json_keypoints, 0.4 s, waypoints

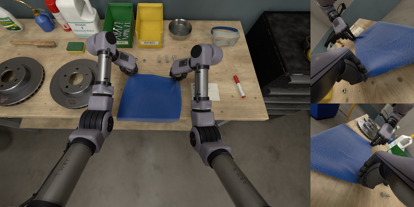R 598 -112 49, 6 0 -100, 13 99 0, 1, tips 15 36 125, 21 52 126, 5 51 125, -12 41 58, -27 38 54. L 629 134 48, 6 0 -100, 5 100 1, 1, tips 14 -36 125, 21 -51 126, 5 -52 125, -12 -41 58, -27 -38 53. Base. Camera 216 0 679, 36 0 -93, 0 -100 0
{"right": {"points": [591.5, -111.1, 168.7, 596.8, -121.9, 48.8, 599.6, -101.1, 48.9], "thumb": [14.7, 35.8, 124.6], "index": [20.9, 52.5, 125.5], "middle": [5.0, 51.0, 125.5], "ring": [-11.5, 40.7, 57.9], "little": [-27.2, 37.8, 53.5]}, "left": {"points": [621.8, 133.0, 168.0, 629.9, 143.9, 48.3, 628.7, 123.3, 48.1], "thumb": [13.8, -35.7, 124.9], "index": [20.8, -51.3, 125.9], "middle": [5.0, -51.5, 125.0], "ring": [-11.5, -40.5, 57.8], "little": [-27.2, -38.0, 53.3]}, "base": [0.0, 0.0, 0.000]}

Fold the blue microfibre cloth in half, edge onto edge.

{"right": {"points": [620.9, -95.4, 204.5, 641.9, -105.0, 86.3, 641.7, -85.0, 86.4], "thumb": [16.7, 49.3, 120.3], "index": [20.0, 45.9, 123.4], "middle": [5.0, 45.8, 122.8], "ring": [-11.5, 41.5, 56.7], "little": [-27.1, 38.4, 51.9]}, "left": {"points": [625.6, 149.9, 204.6, 645.6, 162.6, 86.6, 647.3, 142.7, 86.4], "thumb": [15.9, -50.2, 120.4], "index": [19.8, -42.4, 122.9], "middle": [5.0, -45.5, 122.9], "ring": [-11.6, -42.6, 55.8], "little": [-27.2, -38.6, 51.9]}, "base": [0.1, -0.1, 0.000]}
